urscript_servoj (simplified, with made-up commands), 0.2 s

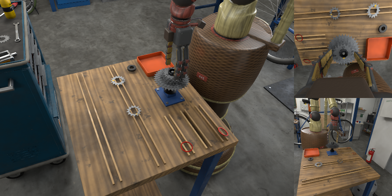R joints 1 -5 36 113 0 36 22, 440 -5 151, 0 0 -100, -38 -92 0, 81. Torso joints 255. Base. Camera 1000 391 668, -51 -48 -71, -71 71 3
servoj([0.0129, -0.0934, 0.6329, 1.9732, -0.0014, 0.6278, 0.3819])
rq_move(99)
set_torso([0.255])
set_base([0.000, 0.000, 0.0000])

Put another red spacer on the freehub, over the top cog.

servoj([-0.0423, -0.0862, 0.5916, 1.9304, -0.0014, 0.7067, 0.5903])
rq_move(153)
set_base([0.000, 0.000, -0.0001])
